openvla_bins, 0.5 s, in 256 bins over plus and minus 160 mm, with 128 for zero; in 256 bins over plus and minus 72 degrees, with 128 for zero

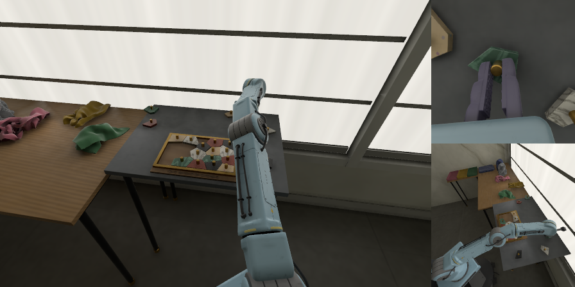R 168 -143 1052, 3 44 90, 100 4 -6, 12. Base. Head -27 40. Camera 1446, 0 -77 -64

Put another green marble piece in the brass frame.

105 115 95 128 87 94 28 128 128 128 128 128
